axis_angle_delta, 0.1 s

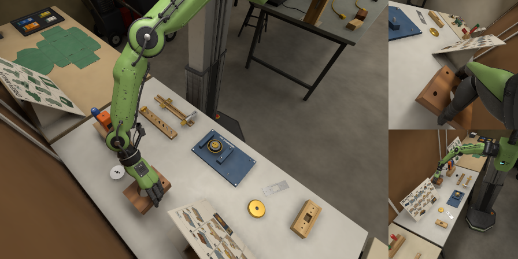R 107 -712 109, -2 -20 -98, 100 -9 0, 96, tips 18 -13 123, 22 100 125, 3 99 125, -13 115 119. Base. Camera 355 -794 806, -31 45 -84, 82 58 1

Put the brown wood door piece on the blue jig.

position: 0.1 -0.1 0.0; rotation: 0.11 0.20 -0.97 3.1; gripper: 8.3; thumb: 0.0 2.8 0.5; index: 0.0 -1.2 0.2; middle: 0.0 -1.5 0.0; ring: 0.0 0.0 0.0
base: 0.0 0.0 0.0
